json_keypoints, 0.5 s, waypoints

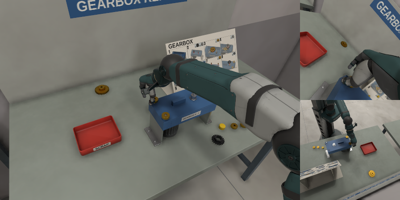R 632 -321 169, 0 0 -100, 86 -51 0, 19, tips 15 22 124, 15 70 125, 6 43 74. Base. Camera 364 178 699, 33 -64 -69, -88 -48 3
{"arm": {"points": [632.9, -321.5, 289.2, 615.6, -311.2, 169.2, 649.4, -331.2, 169.1], "thumb": [14.7, 22.5, 124.1], "index": [15.2, 70.1, 124.8], "middle": [6.3, 43.3, 74.4]}, "base": [0.0, 0.0, 0.000]}

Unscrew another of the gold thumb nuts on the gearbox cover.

{"arm": {"points": [601.3, -347.7, 291.2, 584.9, -336.3, 171.2, 617.7, -358.5, 171.1], "thumb": [14.8, 22.2, 124.4], "index": [15.4, 73.3, 125.1], "middle": [6.3, 43.3, 74.5]}, "base": [0.1, 0.0, -0.001]}
